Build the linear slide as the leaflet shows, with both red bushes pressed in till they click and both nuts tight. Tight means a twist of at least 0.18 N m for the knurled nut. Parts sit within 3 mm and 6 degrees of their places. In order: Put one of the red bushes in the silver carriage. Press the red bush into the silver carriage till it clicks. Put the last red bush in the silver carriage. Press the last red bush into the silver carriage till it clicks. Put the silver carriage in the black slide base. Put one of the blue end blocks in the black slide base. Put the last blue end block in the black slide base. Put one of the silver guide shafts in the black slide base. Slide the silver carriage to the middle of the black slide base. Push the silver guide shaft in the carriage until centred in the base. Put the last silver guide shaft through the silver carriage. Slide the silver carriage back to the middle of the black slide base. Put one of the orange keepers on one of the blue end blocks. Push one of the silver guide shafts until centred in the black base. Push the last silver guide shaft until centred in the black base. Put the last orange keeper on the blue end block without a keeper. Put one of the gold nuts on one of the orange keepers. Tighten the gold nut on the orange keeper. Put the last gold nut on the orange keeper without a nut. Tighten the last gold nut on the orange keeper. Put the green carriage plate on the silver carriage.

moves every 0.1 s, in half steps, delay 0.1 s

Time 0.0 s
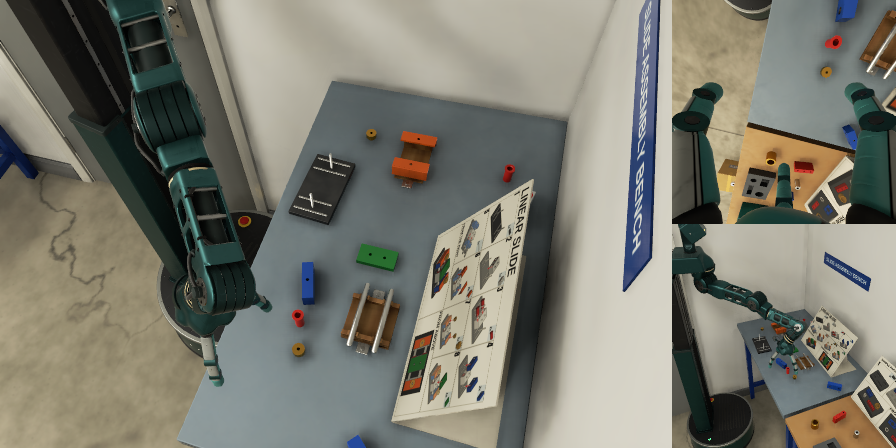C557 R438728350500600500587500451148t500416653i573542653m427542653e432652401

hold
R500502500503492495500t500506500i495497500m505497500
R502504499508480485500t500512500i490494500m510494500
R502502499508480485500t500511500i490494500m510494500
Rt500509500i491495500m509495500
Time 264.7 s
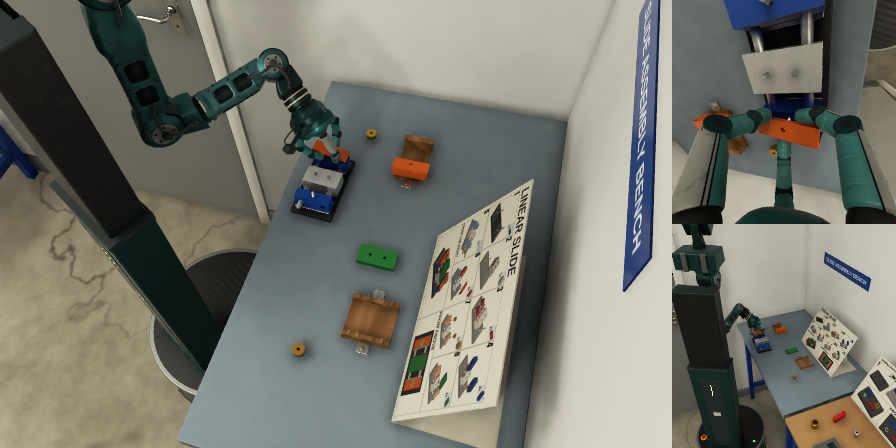C557 R482763473530595495451519585036t500474652i521512651m475514651e397716462

Rm504498502
R498500501m506496502
Rt500501500m507496501
Ri500500501m507496500
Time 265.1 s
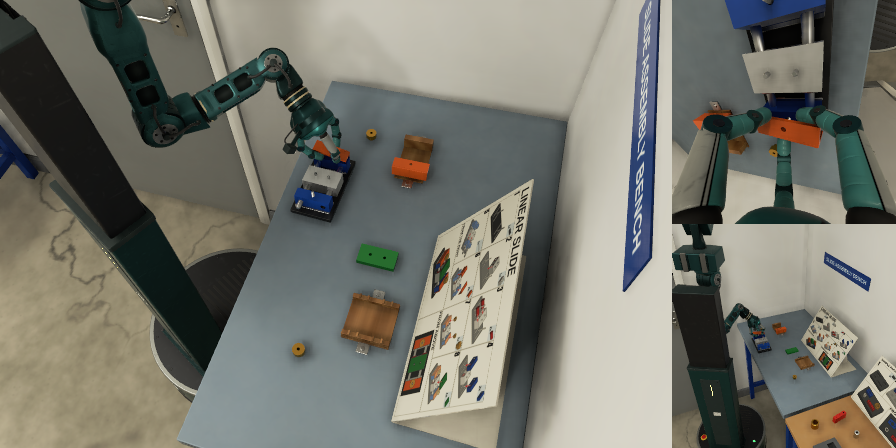C557 R482763474530595495451520585035t500474653i522513652m477513654e397716462

Rt500502500m507496497
R500500497503500500500m505497497
Rt500503499i499499500m500500497
R500502497503500503500i498499499m497502497
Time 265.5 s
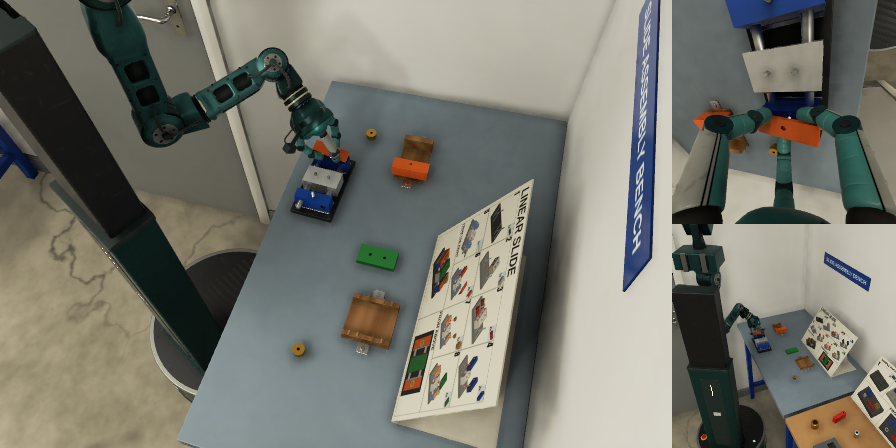C557 R482762474531595496451519585034t500475653i523513653m478513654e397716461

R499502498501500504500m496502498
R500500500501500504500t500499500i498499498m498501497
Ri500500499m501499498
R500500500i501501500m503498500
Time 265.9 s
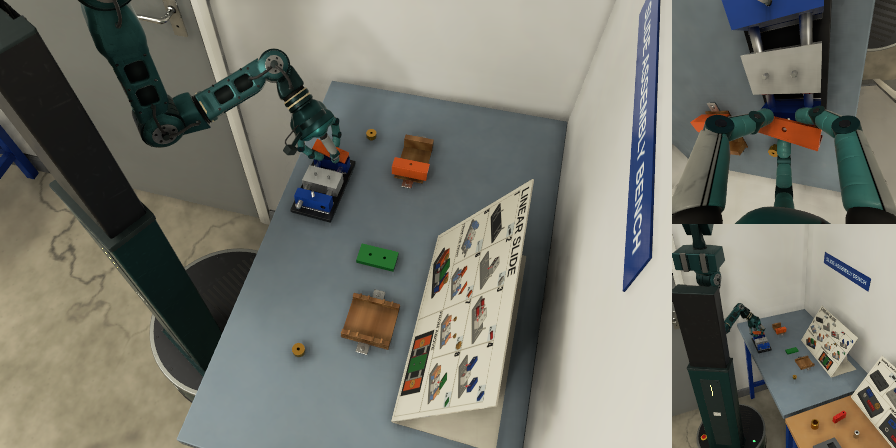C557 R482763474528596497451517585034t500476652i521512652m475514651e398716462

Ri503502502m503498502
Rt500499500i503502502m505497502
Ri503502502m507496501
Rm508496501
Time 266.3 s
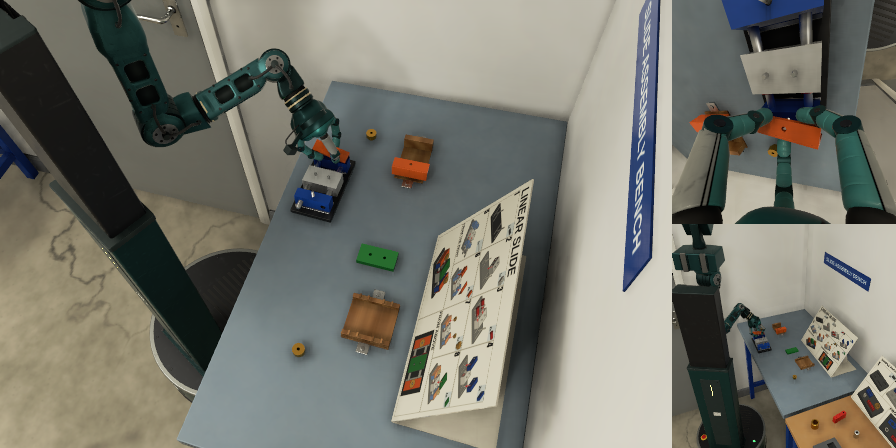C557 R482763474528596497451517585035t500475652i523513653m477514653e398716462

Rt500497500i501501501m504498501
Rt500490500m489506500
Ri499499499m493504498
Ri498499499m493504498
